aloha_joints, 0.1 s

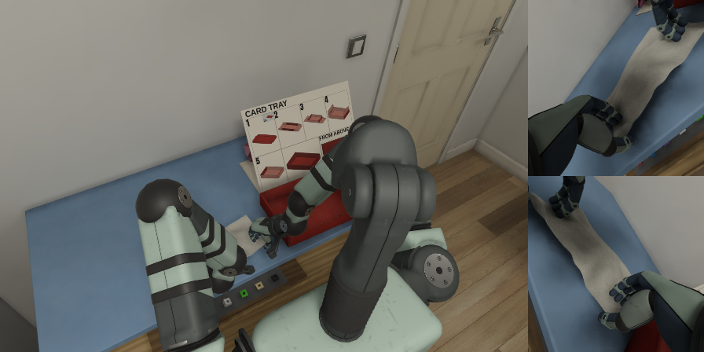R joints 118 16 37 123 26 35 -21, 456 -70 18, 3 1 -100, 93 37 3, 29, tips 12 19 104, 18 60 105, 3 60 105, -10 60 102. L joints 123 -4 35 132 51 36 41, 415 110 18, 4 1 -100, -99 -12 -4, 28, tips 13 -19 104, 17 -60 105, 3 -60 105, -10 -60 102. Torso joints 764. Base. Camera -85 207 911, 62 -33 -71, -47 -88 0
[2.150, -0.072, 0.605, 2.306, 0.898, 0.628, 0.721, 0.35, 0.013, -0.019, 0.104, 0.017, -0.060, 0.105, 0.003, -0.060, 0.105, -0.010, -0.060, 0.102, 2.064, 0.285, 0.643, 2.144, 0.460, 0.605, -0.368, 0.36, 0.012, 0.019, 0.104, 0.018, 0.060, 0.105, 0.003, 0.060, 0.105, -0.010, 0.060, 0.102, 0.764, 0.000, 0.000, 0.000]

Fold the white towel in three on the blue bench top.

[2.120, -0.079, 0.591, 2.285, 0.893, 0.645, 0.717, 0.36, 0.013, -0.018, 0.104, 0.017, -0.060, 0.105, 0.003, -0.060, 0.105, -0.010, -0.060, 0.102, 2.037, 0.277, 0.636, 2.130, 0.445, 0.621, -0.379, 0.36, 0.013, 0.018, 0.104, 0.018, 0.060, 0.105, 0.004, 0.060, 0.105, -0.010, 0.060, 0.102, 0.764, 0.000, 0.000, 0.000]
